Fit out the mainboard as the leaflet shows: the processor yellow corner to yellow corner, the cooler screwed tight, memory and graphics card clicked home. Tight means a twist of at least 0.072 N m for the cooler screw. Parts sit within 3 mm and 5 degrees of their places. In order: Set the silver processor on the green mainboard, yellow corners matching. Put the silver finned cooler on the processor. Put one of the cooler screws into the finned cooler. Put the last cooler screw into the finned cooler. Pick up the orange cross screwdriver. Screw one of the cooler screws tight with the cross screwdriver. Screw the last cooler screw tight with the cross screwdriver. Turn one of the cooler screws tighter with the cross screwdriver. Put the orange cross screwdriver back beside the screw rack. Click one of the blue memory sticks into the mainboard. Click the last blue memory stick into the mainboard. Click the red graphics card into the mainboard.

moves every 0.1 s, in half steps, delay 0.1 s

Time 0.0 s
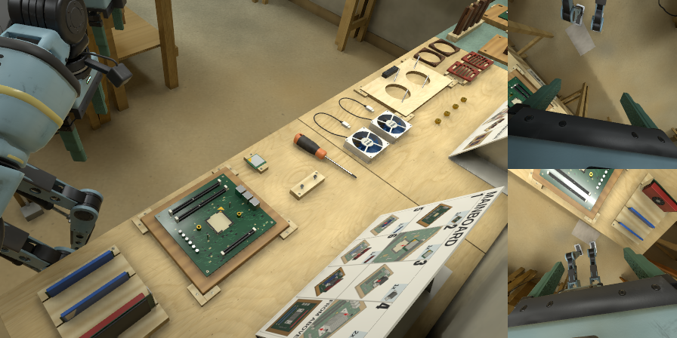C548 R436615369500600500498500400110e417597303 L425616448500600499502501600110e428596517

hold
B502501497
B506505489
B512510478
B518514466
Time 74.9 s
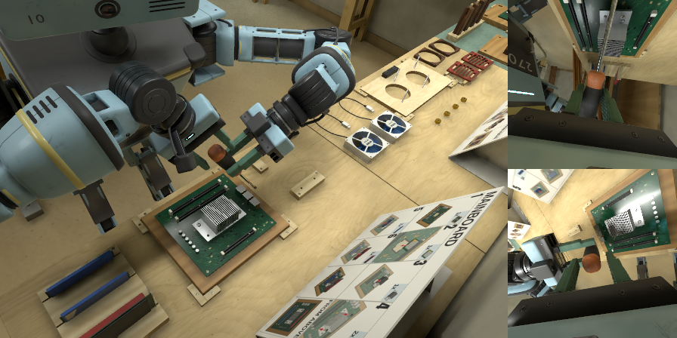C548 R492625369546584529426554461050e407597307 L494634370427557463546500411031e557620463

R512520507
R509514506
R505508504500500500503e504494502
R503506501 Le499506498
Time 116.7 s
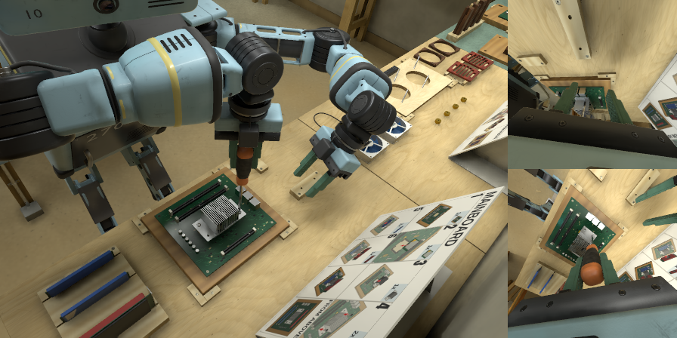C548 R503629367500600497599501515029e434577336 L539658380450584481536500407052e557623467

R500500500500394500500
R500500500500396500500e502518489
R500500500500394500500
R498500501500394500500
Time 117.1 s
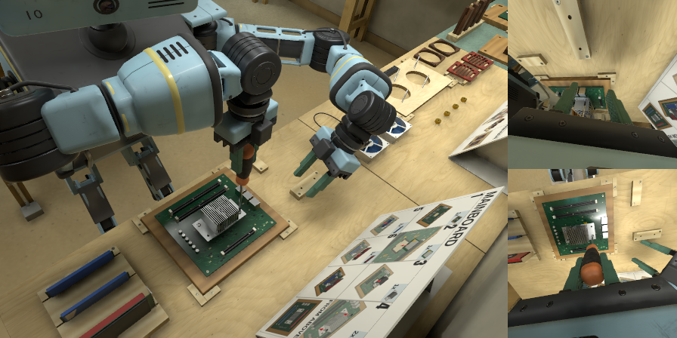C548 R503629367502600498560501580029e435582333 L539658380450584481536500407052e557623467

R500500500500394500500
R500500500500394500500
R500500500500396500500
R501500502500400500500
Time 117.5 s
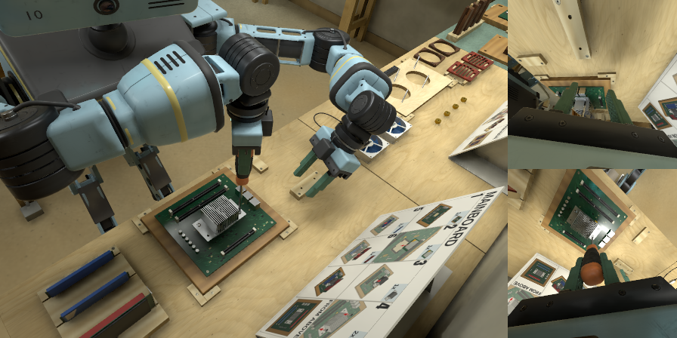C548 R503629367503600500485501599029e436587330 L539658380450584481536500407052e557623467

R500500500501416502500
R500500500500438500500
R500504500500466500500
R500506500
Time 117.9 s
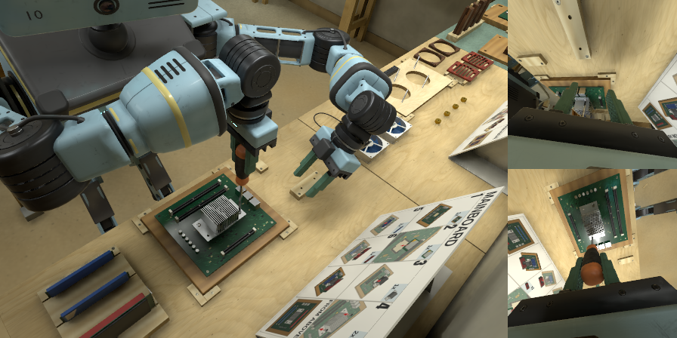C548 R503629367502600501435501576029e437591329 L539658380450584481536500407052e557623467

R499506503
R499506503
R499508503
R500510500
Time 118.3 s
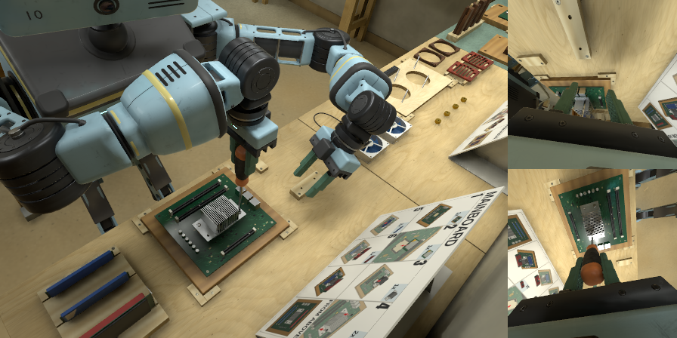C548 R503630367502600501434501575029e437592329 L539658380450584481536500407052e557623467

hold
hold
hold
R500506500500522500500e498492501
R500506500500544500500
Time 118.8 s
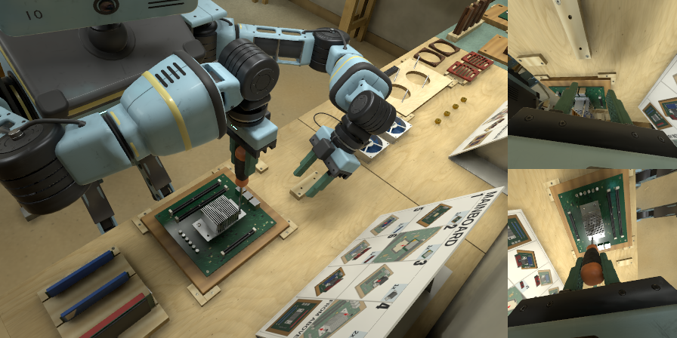C548 R503631367502600501435501576029e437592329 L538658380450584481536500407052e557623467

R500506500500554500500
R502506499501556502500
R502506499499556503500
R500506500498552501500
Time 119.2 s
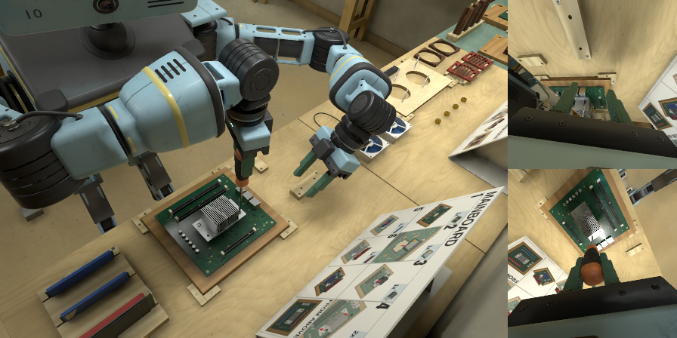C548 R503631367503600501469500595029e436589329 L538658380450584481536500407052e557623467

R500506500500534500500
hold
hold
hold
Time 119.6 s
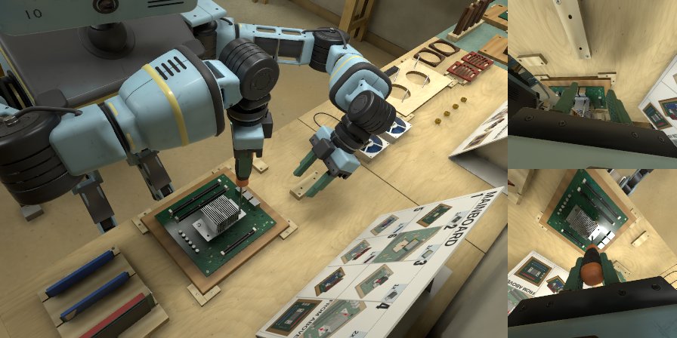C548 R503631367503600500489500599029e436588330 L538658380450584481536500407052e557623467

R500506500498516501500
R500506500498532501500
R499506498500540500500
R501506497500540500500
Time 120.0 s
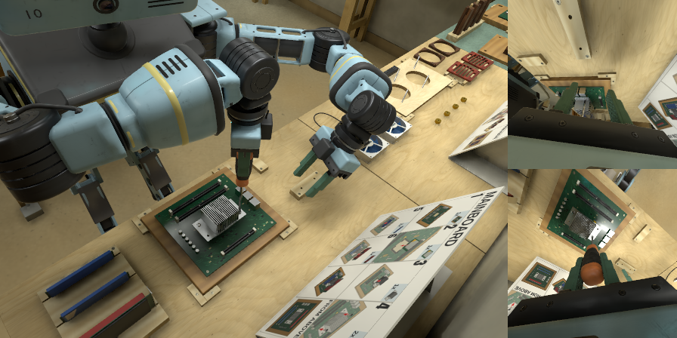C548 R503631367502600500503500600029e436588330 L538658380450584481536500407052e557623467

R501506497498540501500
R502506499498538501500
R501506497498524501500
hold
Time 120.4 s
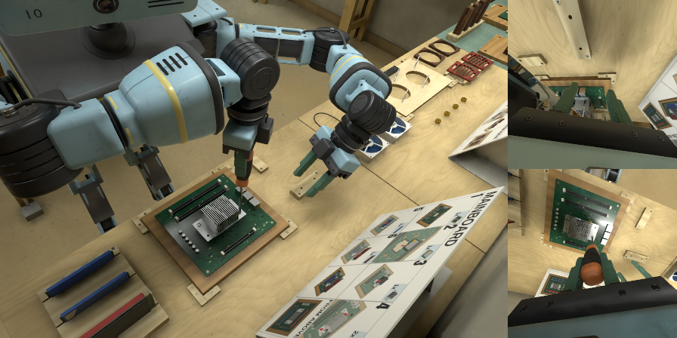C548 R503631367502600499530500595029e436586330 L538658380450584481536500407052e557623467

hold
R499502498
R499500498
R500498500498498501500
R500494500
R500484500498496501500
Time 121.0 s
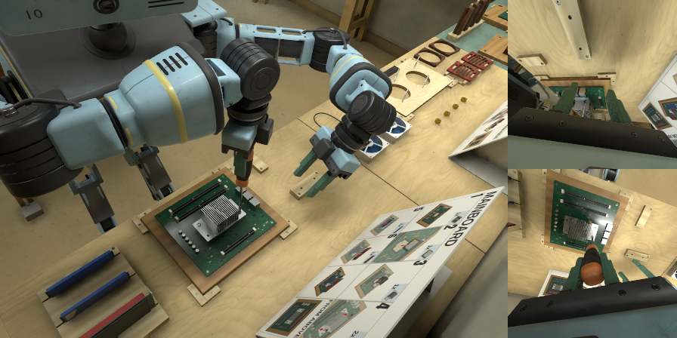C548 R503630367502600499531500595029e436586331 L539658380450584481536500407052e557623467

R497476499500492500500
R498470501500482500500
R499468498500474500500e496486508
R499468498500468500500
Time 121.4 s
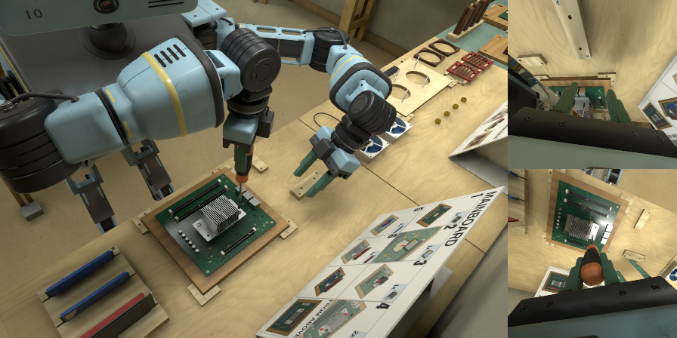C548 R503626367502600499524500597029e435584332 L539658380450584481536500407052e557623467

R499468498500466500500
R498470501500464500500
R497476499500464500500
R493484497500464500500
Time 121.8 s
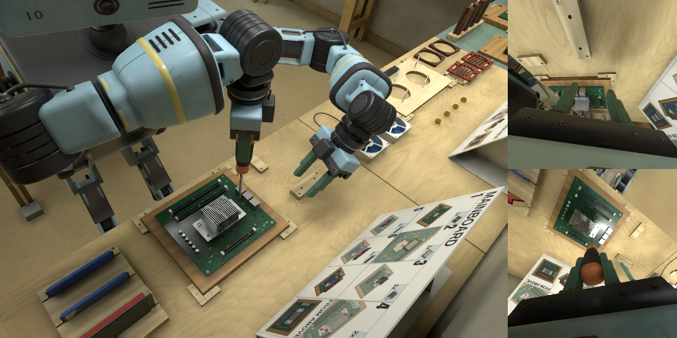C548 R503619367502600499499501600029e435582333 L538658380450584481536500407052e557623467

R489490495500464500500
R486496493500464500500
R484498491500464500500
R483500492500464500500
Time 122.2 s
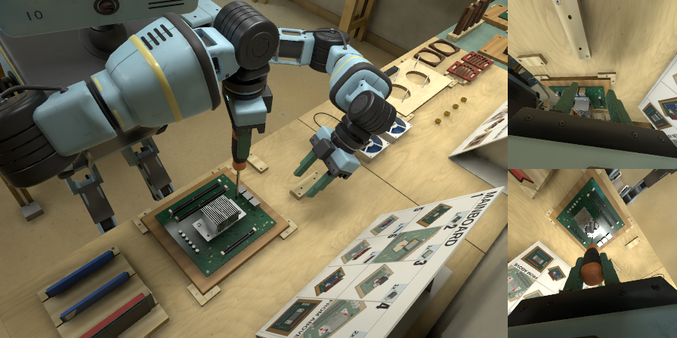C548 R501617366502600500472501596029e434583331 L539658380450584481536500407052e557623467

R484502494500464500500
R486500493500464500500
R486500493500464500500
R484500491500464500500
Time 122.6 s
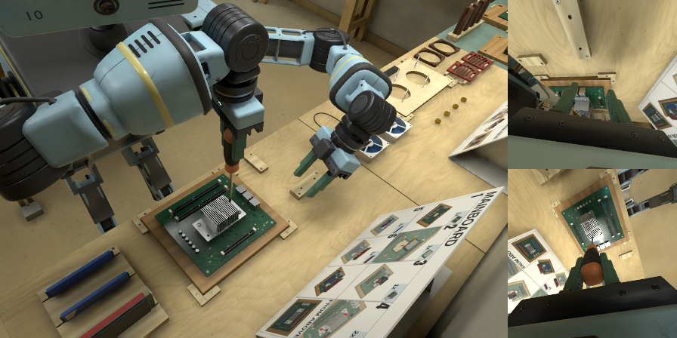C548 R498617364502600500447501585029e432585328 L539658380450584481536500407052e557623467

R483500492501464502500e485494488
R484498494501464502500e480482492
R482496495500464500500
R482500495500464500500
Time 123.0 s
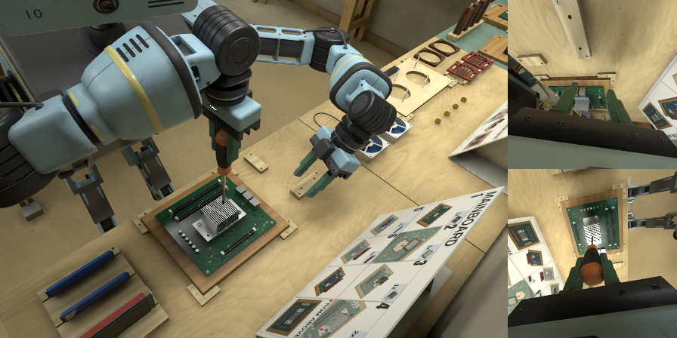C548 R494617363502600501426500568029e429584325 L539658380450584481536500407052e557622467

R484500494500464500500
R486500493500464500500
R486500493500464500500e484496491
R486502493500464500500e479486494
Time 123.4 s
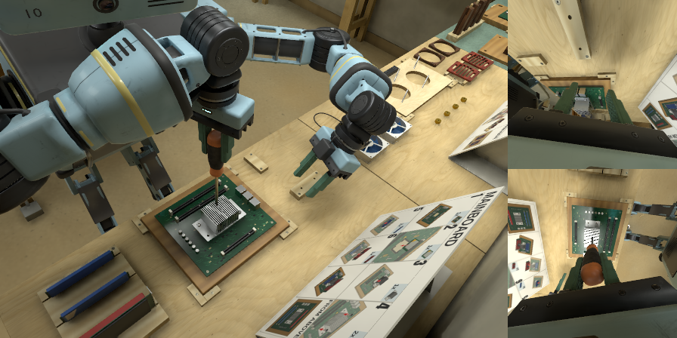C548 R491617361502600502411501545029e427585323 L539658380450584481536500407052e557622467

R486500493500464500500
R486500493500464500500
R486500493500464500500
R486500493500464500500
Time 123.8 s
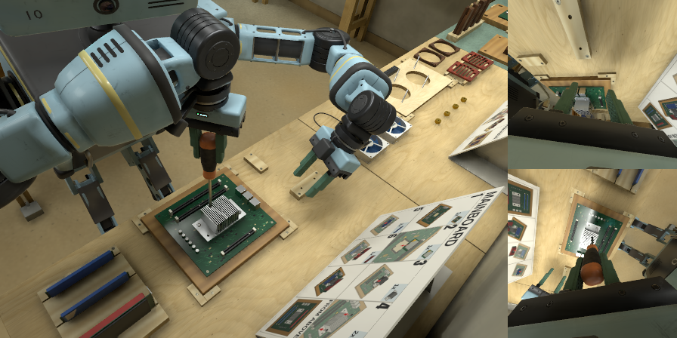C548 R488617360501600502402501520029e424585321 L538658380450584481536500407052e557623467

R486498493500464500500e486494493
R484498491501464502500e481484496
R484498491500464500500
R488504496500464500500
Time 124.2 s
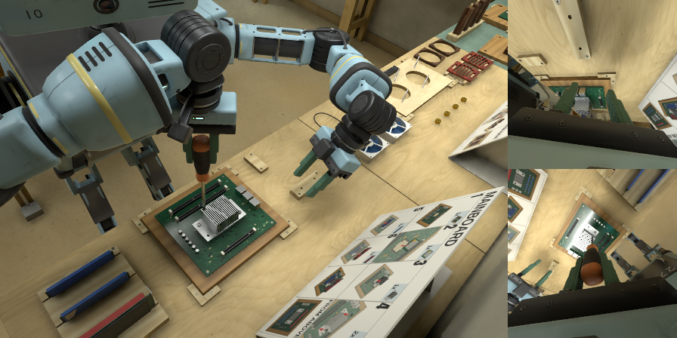C548 R484617358500600502400501493029e421584319 L539658380450584481536500407052e557623467

R493508497500464500500
R496510498500464500500e495498496
R496512498500464500500e490488499
R496512501500466500500
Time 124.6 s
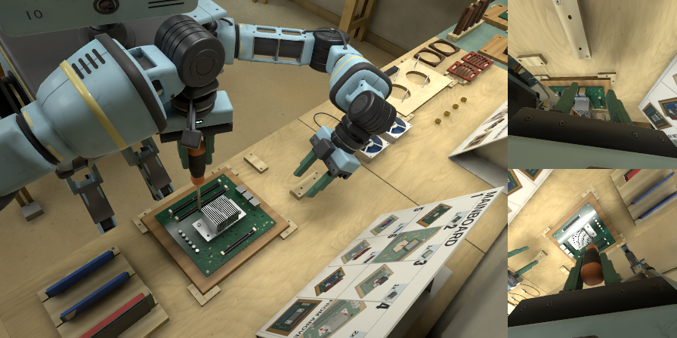C548 R483619357500600503406501466029e419585317 L539658380450584481536500407052e557623467

R497514499500466500500
R499514498500472500500
R500516500500482500500
R498518501498490501500
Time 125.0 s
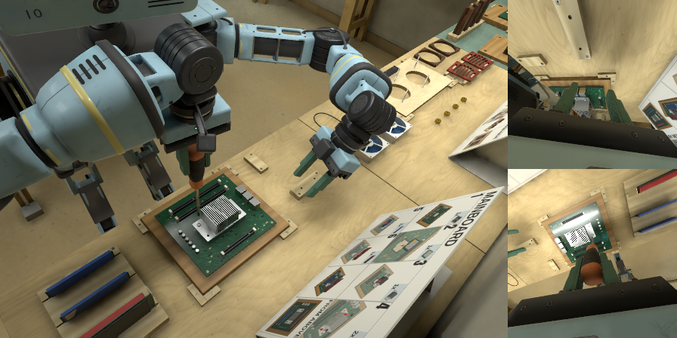C548 R482621357499600503417501444029e419587316 L539658380450584481536500407052e557623467

R498520501
R501520502
R503520501
R501514502
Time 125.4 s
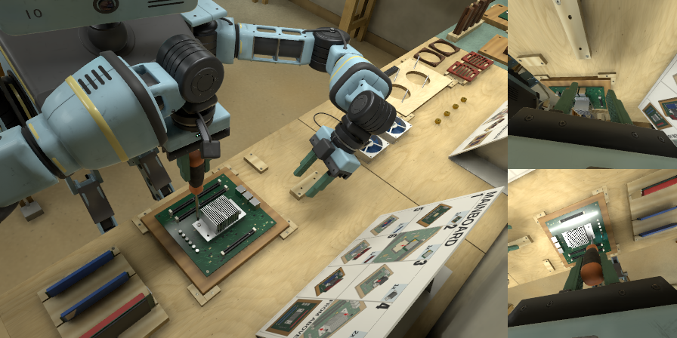C548 R482626358499600502420500441029e420589316 L539658380450584481536500407052e557623467

R500506500
hold
hold
R500502500
hold
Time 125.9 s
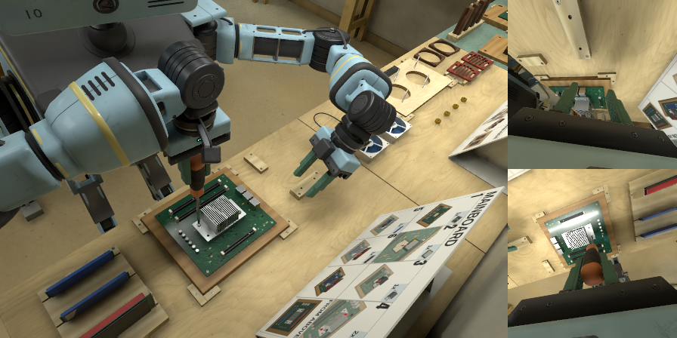C548 R482628358499600502420500441029e420590315 L539658380450584481536500407052e557623467

R500504500
R500504500
R500506500
R500508500e496498498
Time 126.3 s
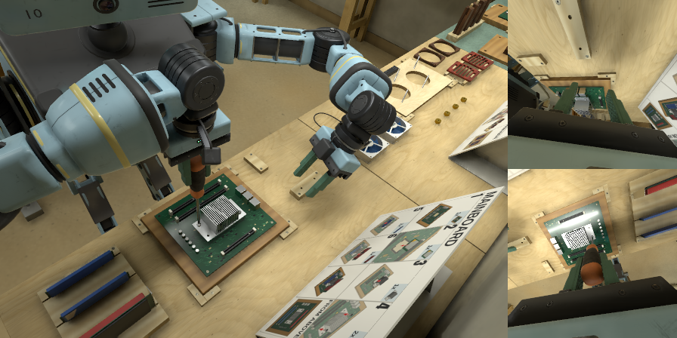C548 R482628358499600502420500441029e420591315 L539658380450584481536500407052e557623467

R498508501
R498504501
R500504500
R502504499
